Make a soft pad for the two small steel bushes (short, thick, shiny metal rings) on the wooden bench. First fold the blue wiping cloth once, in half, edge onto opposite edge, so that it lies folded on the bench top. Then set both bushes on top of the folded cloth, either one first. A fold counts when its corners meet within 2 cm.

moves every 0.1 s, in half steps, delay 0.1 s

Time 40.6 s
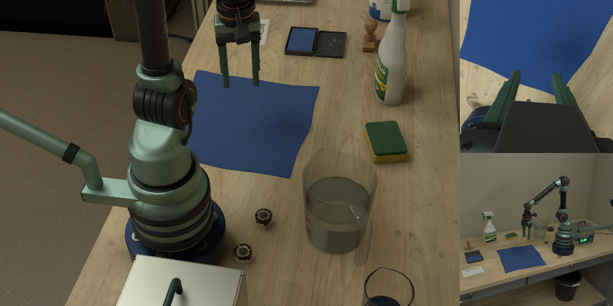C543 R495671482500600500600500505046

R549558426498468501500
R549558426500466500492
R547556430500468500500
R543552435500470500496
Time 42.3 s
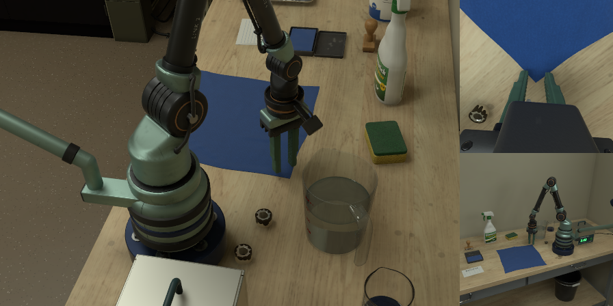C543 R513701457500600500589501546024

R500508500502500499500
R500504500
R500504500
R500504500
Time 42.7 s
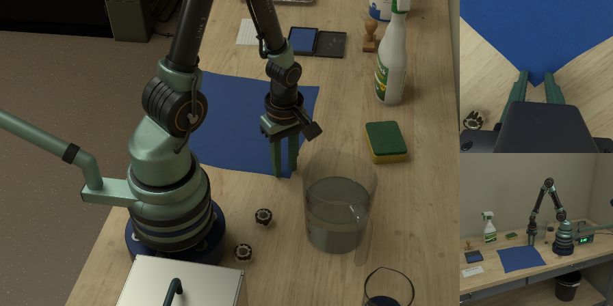C543 R513703457500600500589500546024

R500504500
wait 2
R500504500500500500490
R498504501500500500490
R500504503500500500491
R498504504
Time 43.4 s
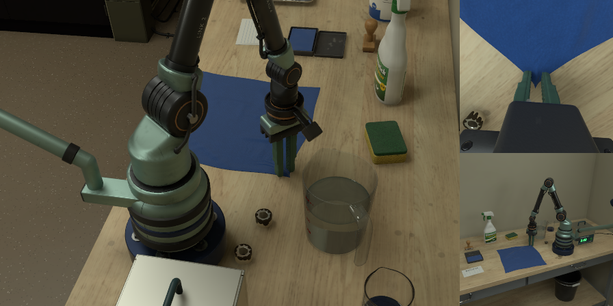C543 R513703457500600500589500546008

R498504504500500500495
hold
R497504502
hold
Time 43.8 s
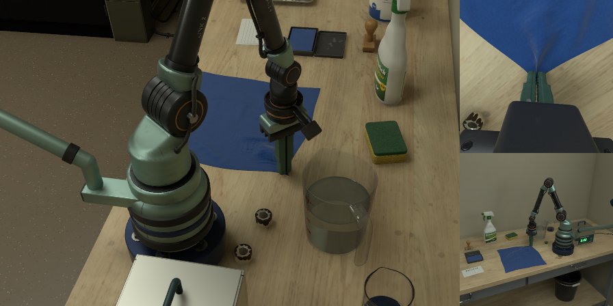C543 R513703457500600500589500546002

hold
R500498500
R494484502498506501500
R487468503498514501500
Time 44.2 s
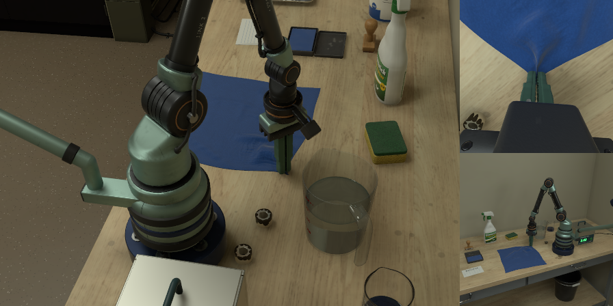C543 R512703458500600500589500545002

R477452506497522502500
R469442509495528504500
R463442511494532505500
R456446512492534503500
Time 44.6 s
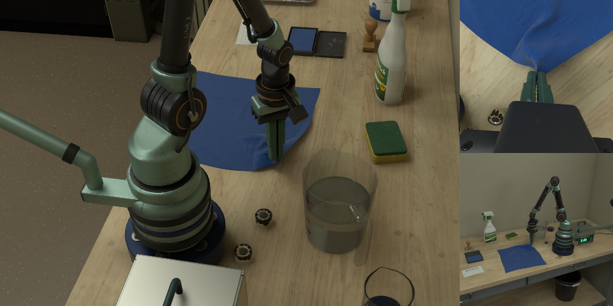C543 R508693459498600498595502531002

R447454513492536503500
R443462514491536502500
R443468514490536500500
R441474516490534500500
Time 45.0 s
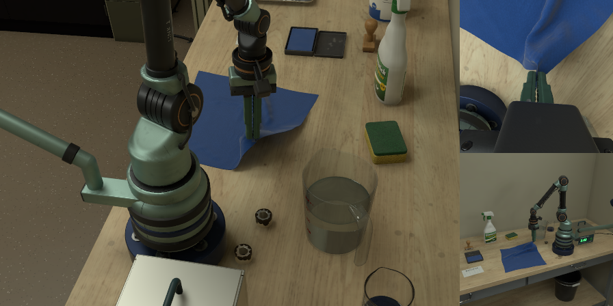C543 R496683463496600494600505505002

R441480516490534497500
R441488516492536496500
R444498516495536494500
R445508518497534492500
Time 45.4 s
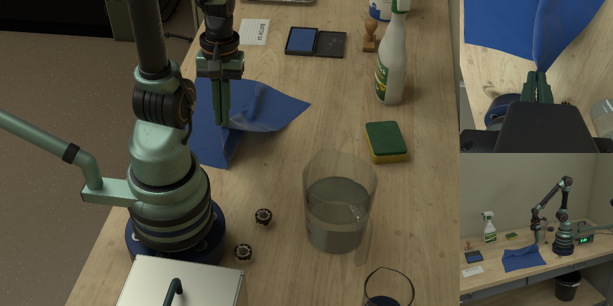C543 R480678467496599487597501476002

R445522518499534493500
R445530518503536490500
R445538518504536492500
R447542516507536492500
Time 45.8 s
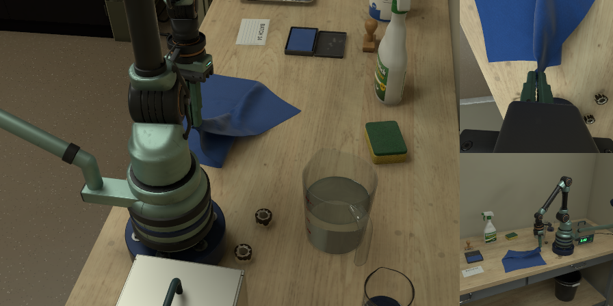C543 R467683471499599488587495451002

R450548517508536494500
R452552517508534497500
R458554515508532497500
R464552513509530498500
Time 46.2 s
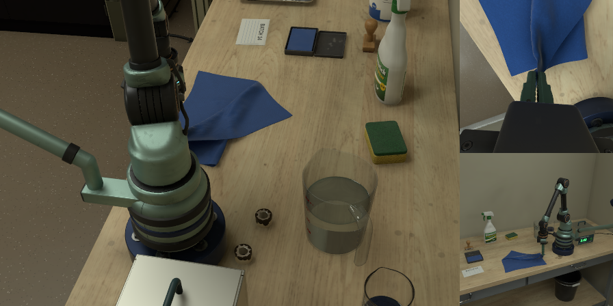C543 R455693474501600492571494430002

R475542510507524499500
R485530507504516499500
R492516503
R498504501
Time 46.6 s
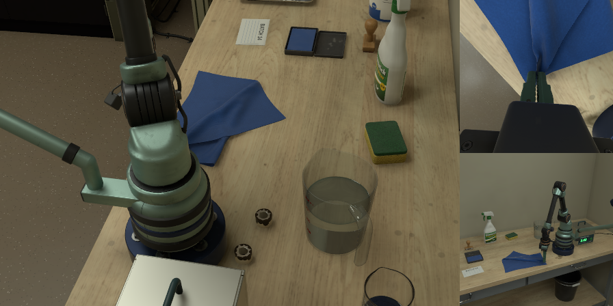C543 R450702476501600496560496420002

R500500500500500500500
hold
R502500499500500500519
hold
R500496500
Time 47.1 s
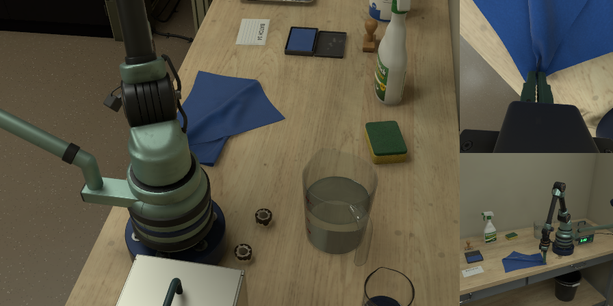C543 R451702476501600496560496420002

R500480500
R504462502
R526452510500494500500
R550452519501486502500
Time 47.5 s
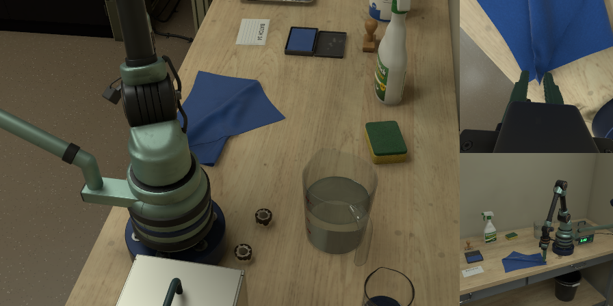C543 R452696476501600496560497420021

R574466526501480502500
R587484531501476502500
R596492534501474502500
R597496533501474502500
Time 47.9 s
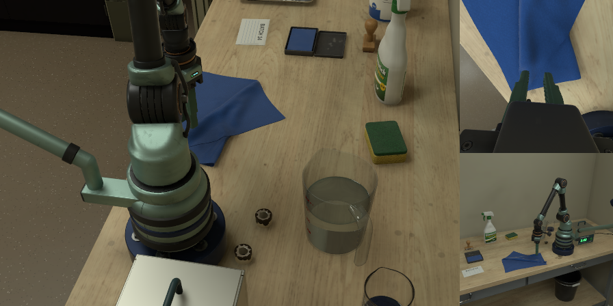C543 R471689483500600497574499432021

R597500533503476500500
R596504534503476500500
R597506536503474500500
R597510536502474499500
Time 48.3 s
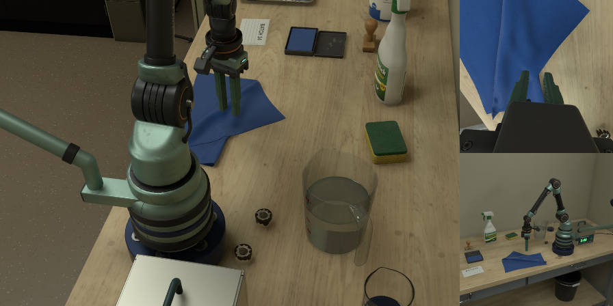C543 R492690490499600499585500447021

R590512534502476499500
R581512528502478499500
R561510523502484499500
R541506516502490499500
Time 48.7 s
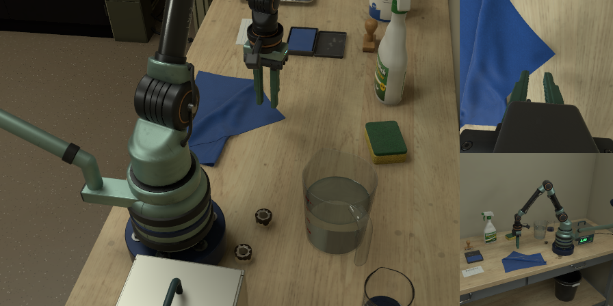C543 R508692496500600499592500460021

R521504507502494499500
R507502502
hold
hold
R498512501
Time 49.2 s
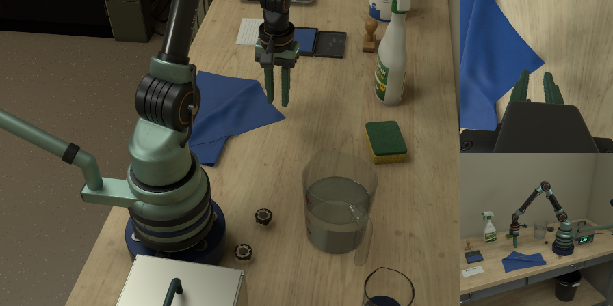C543 R512692497500600500593500463021

R501530504500496500500
R501542507500494500500
R499542506502496499500
R501532504502496499500
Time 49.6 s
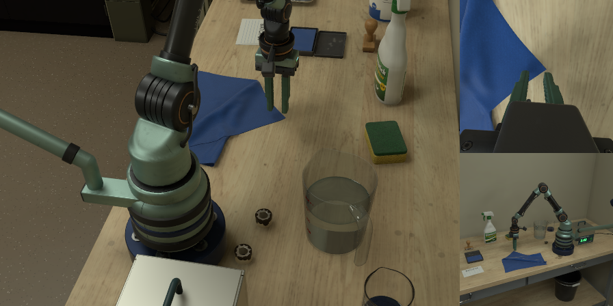C543 R512699498500600500594500466021

R500524503
R501516502
R501510502
R500506500
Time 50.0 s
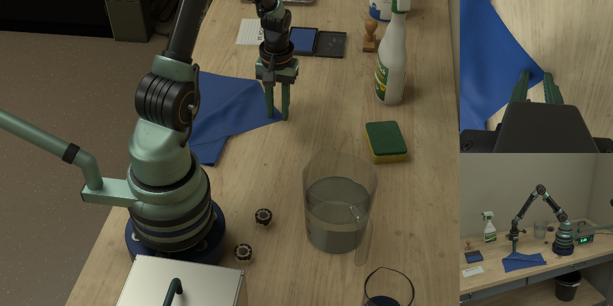C543 R512703499500600500594500467021

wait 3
R499506498500500500492
R497506500
R496504501500500500490
R494504499500500500495
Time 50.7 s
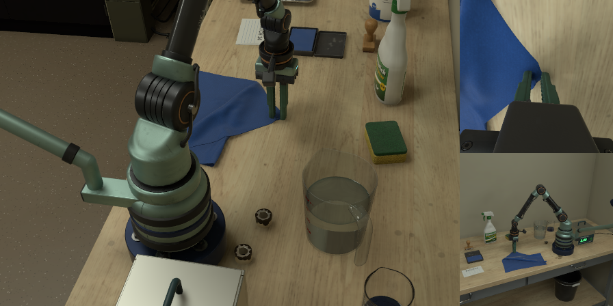C543 R512703499500600500595500467012

R494506499500500500494
R493506501
hold
hold
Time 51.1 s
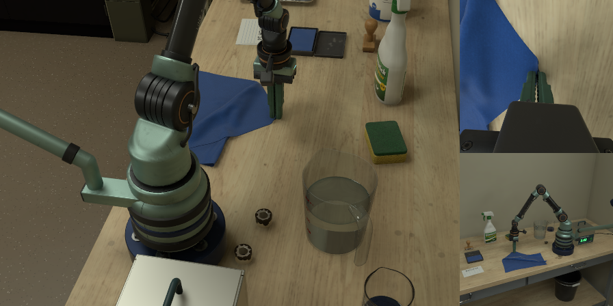C543 R511703500500600501595500467003

hold
R489482499498504501500
R474462500498508501500
R461442505500512500500
R450428511500516500500
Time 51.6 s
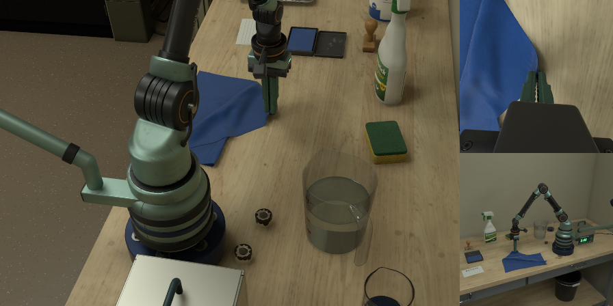C543 R507698500500600500593500464003

R441426526498520501500
R434434542498524501500
R431446554500526500500
R428456564500528500500
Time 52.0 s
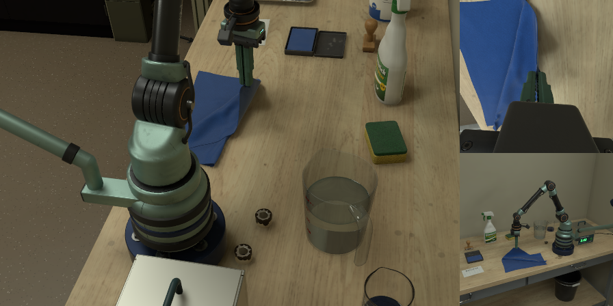C543 R494683507500600500586500449003

R427468570500530500500
R427482572500532500500
R429508571500534500500
R435532569500534500500
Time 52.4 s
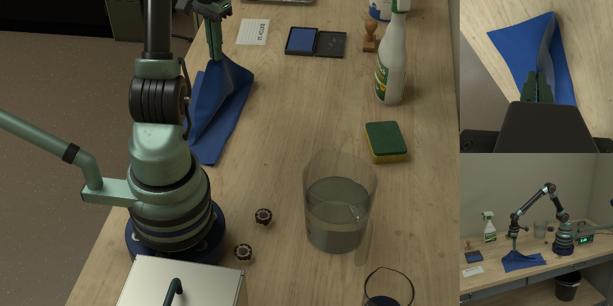C543 R476678524500600499570500428003

R447556565500534500500
R458574560503532500500
R477582551503526500500
R493580543503520500500
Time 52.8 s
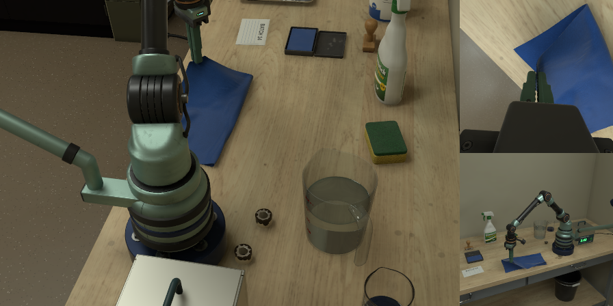C543 R467692537500600499551499414003

R502564532503514500500
R506544521
R506522511500502500500
R502506503500502500500
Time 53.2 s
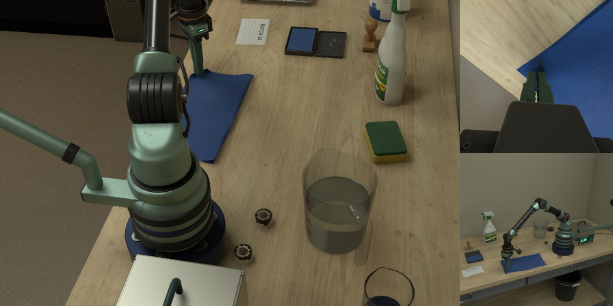C543 R468702542500600500546500411003

hold
hold
R505484496
R506466495
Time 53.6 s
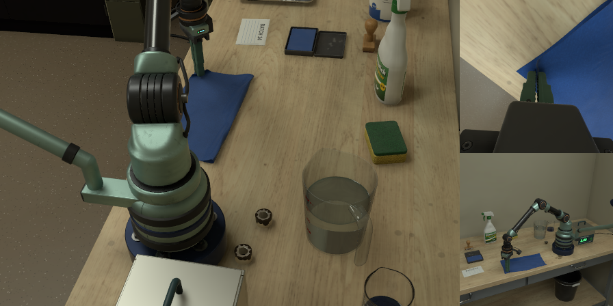C543 R468702542500600500545500411003

R503458498
R497464502502500499500
R493498511
R490532516500500500500
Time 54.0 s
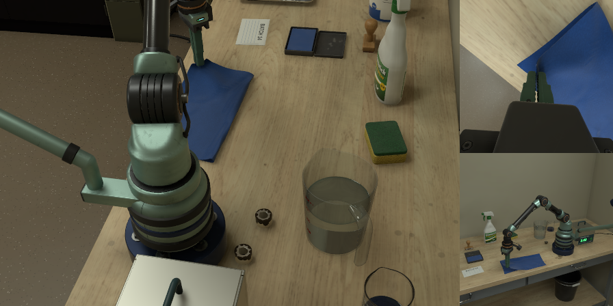C543 R468695542500600501545501411003

R494540515
R499532511
R501520504
R501506502
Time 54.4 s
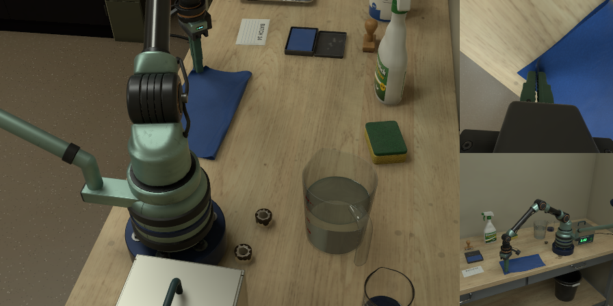C543 R467702545500600500545500411003

hold
hold
R500500500500500500534
hold
hold
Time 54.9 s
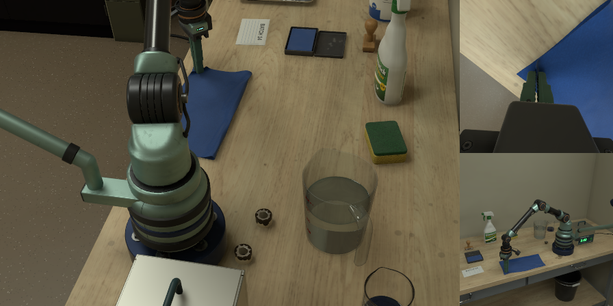C543 R467702545500600500545500411016

hold
R498500501
R495500509
R489502519
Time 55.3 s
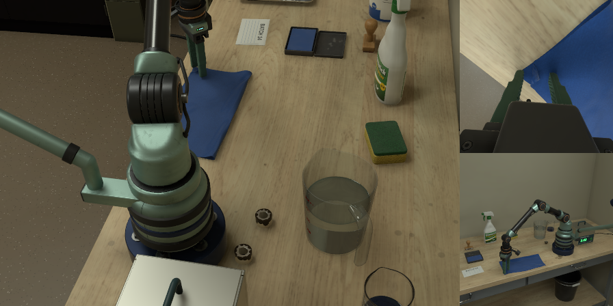C543 R467702545500600500545500411037

R485500527
R485502527
R490506523
R492508516
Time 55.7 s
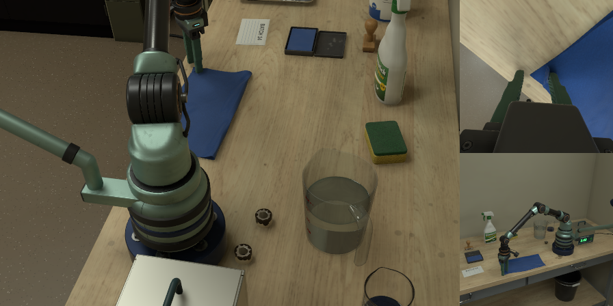C543 R465702550500600500545500411037

R496506508
hold
hold
R500482500
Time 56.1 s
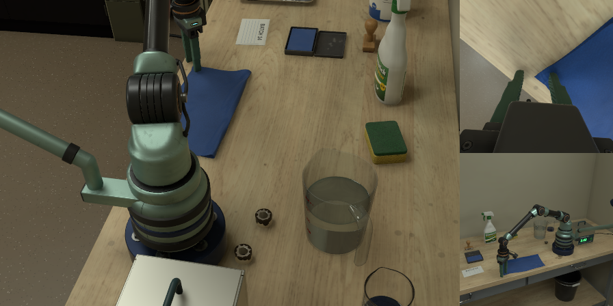C543 R464703552500600500545500411037

R500458497500500500503
R507442477497498500500
R516440449494496499507
R525458422493496501500
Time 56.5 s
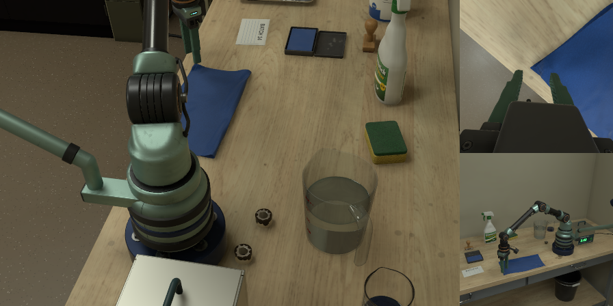C543 R465694548500600499546499411044

R533482403490496500505
R536494393488496501500
R535496392487494503505
R536494393487494503500
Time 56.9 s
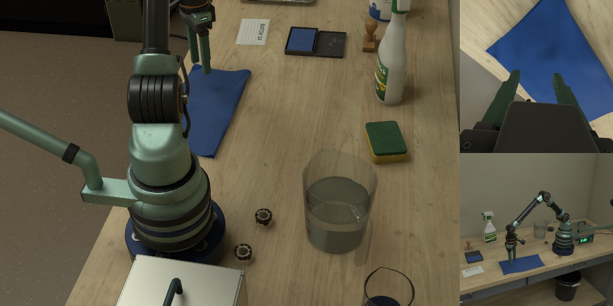C543 R472689524499600491550493414054

R534494394487496503505
R533496393488496504500
R533496393488494504505
R531494394489494506500
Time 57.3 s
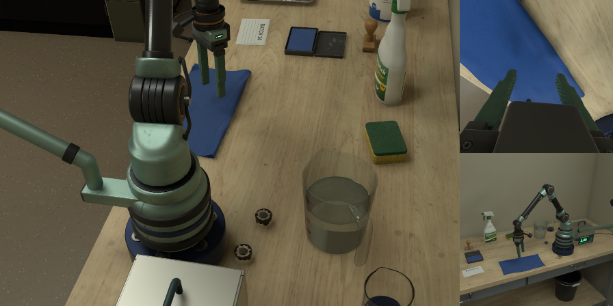C543 R479688504497599484553488416064

R531494394488494507505
R530494395489496509500
R529494394490496510505
R530494395491496512500
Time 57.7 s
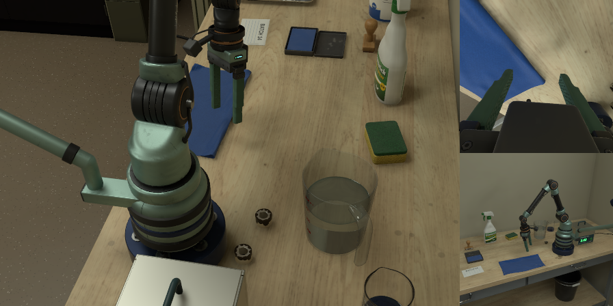C543 R486687480492597478557486419074

R528496397493496513504
R527498398495502514500
R529502401497508515500
R530512408500518513500
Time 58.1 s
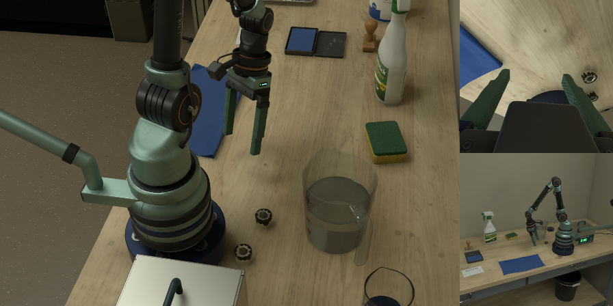C543 R493686457482595475558490419078

R529518417500528510500
R527522433501532504500
R521522453500530503500
R517516469500524500500
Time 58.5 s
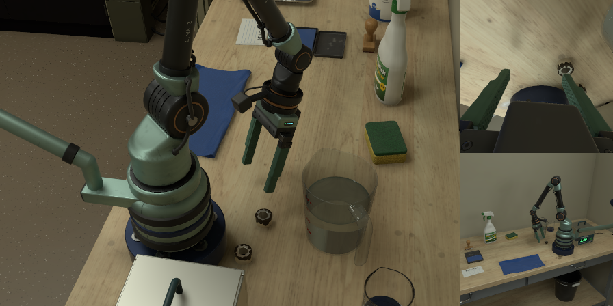C543 R500690439471594481541494409078

R512512483499518498500
R503506495
hold
hold
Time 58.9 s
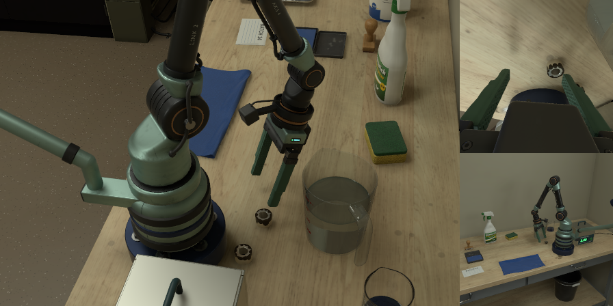C543 R502692436469594484531494405078

hold
hold
R501500502
hold
hold
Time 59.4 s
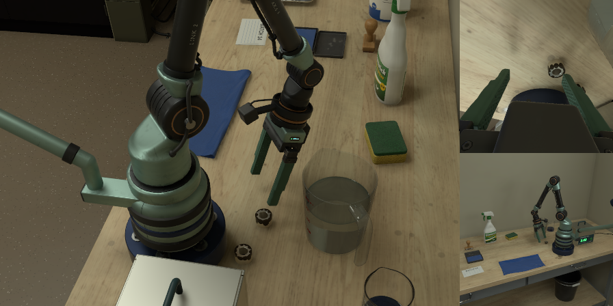C543 R502692436469594484531494405078

hold
R500510487500506500500
R500518477500512500500
R497526477500514500500
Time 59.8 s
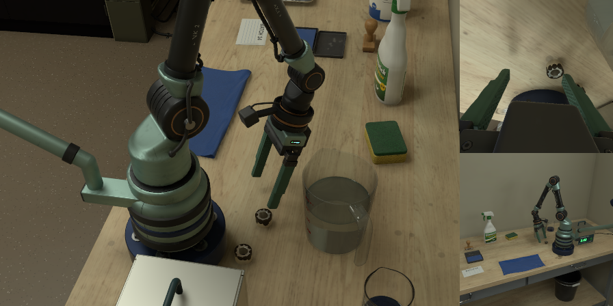C543 R502694434468594485528494404078

R492532481500510500500
R490532487500506500500
R489528496
R493516501
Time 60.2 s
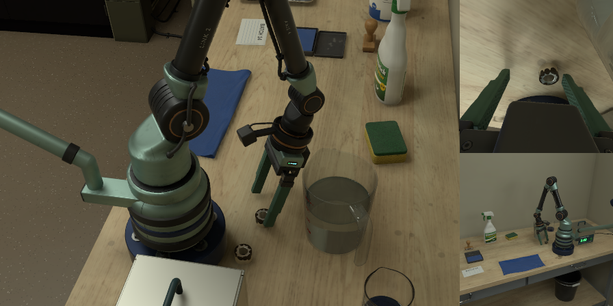C543 R500700430467594487521494402078

hold
R500500500
R500500500500500500460
R500500500500500500460
R500500500500500500460
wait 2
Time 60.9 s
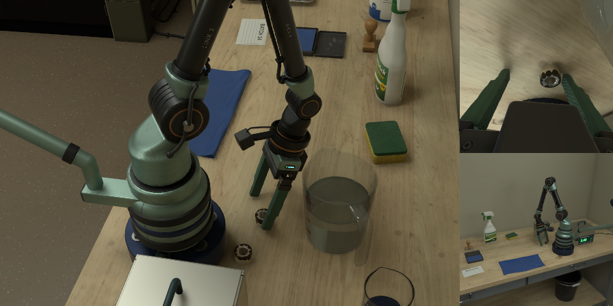C543 R500701430467594487521494403074

R500500500500500500460
R500500500500500500476
hold
hold
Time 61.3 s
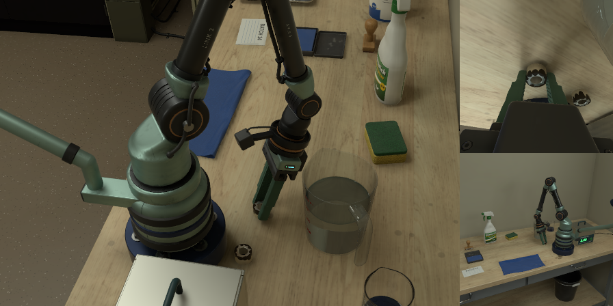C543 R499701430467594487521494403029

hold
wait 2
R499488511498492501500
R498476524498484501500
R497464535498478501500
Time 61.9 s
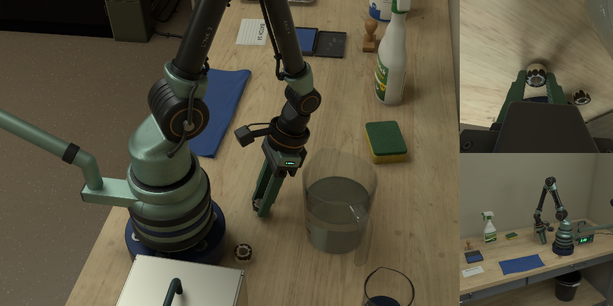C543 R499699433468593484527493404029

R493458543498474501500
R489460551498470501500
R487466558498468501500
R482478568497466500500
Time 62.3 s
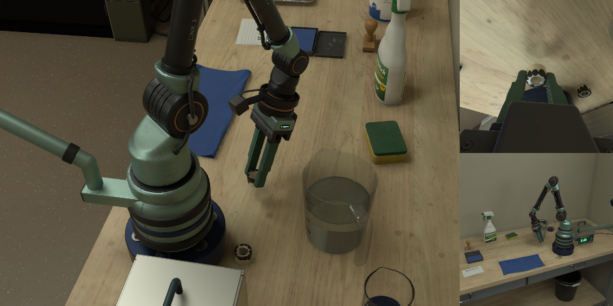C543 R497691443471593477545492411029

R478488576499464498500
R474492581499464498500
R474494584500464500500
R474496587503464500500
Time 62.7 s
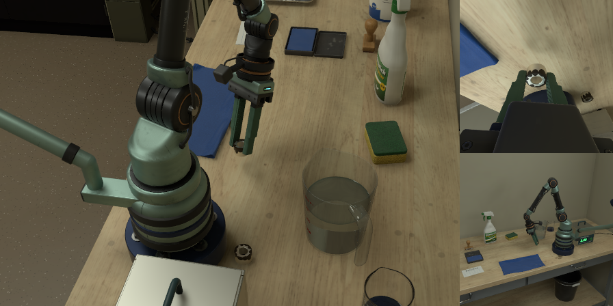C543 R491688461480593468567489427029

R474496587503464500500
R472496591502464503500
R473496592502464503500
R473496592502464506500
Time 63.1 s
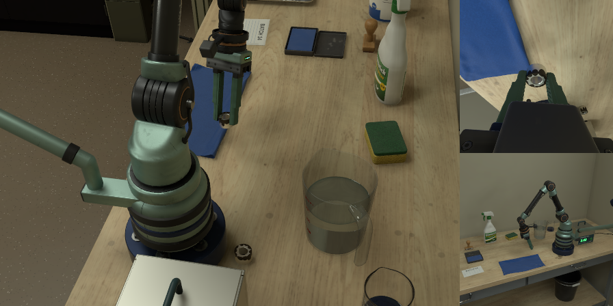C543 R484687481489593465585490448029

R472496593502464506500
R470496595503464508500
R472498593503466508500
R472510588503468508500
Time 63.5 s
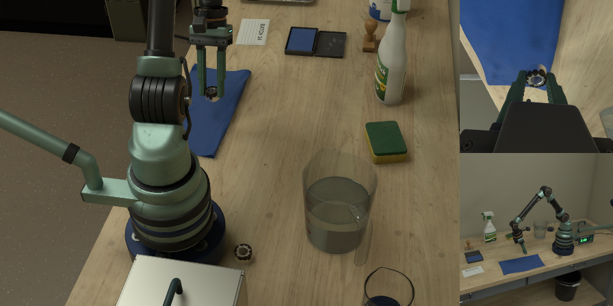C543 R477686501494593464596495472029

R475526578503470508500
R485546552502480506500
R495558527502490503500
R501556512
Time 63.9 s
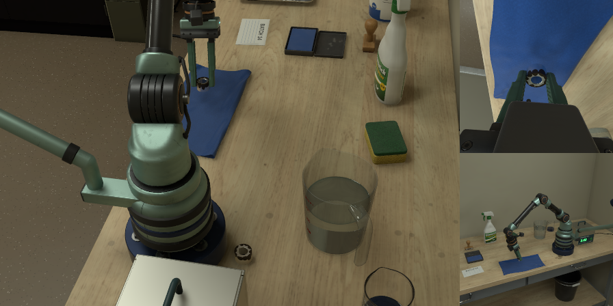C543 R472693515497593464600500490029

R501542504
R500524500500500500500
hold
hold
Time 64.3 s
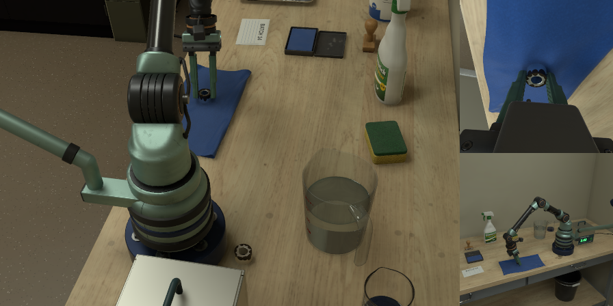C543 R472701516497593464600500491029

hold
hold
hold
R502498499
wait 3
R499502498500500500518
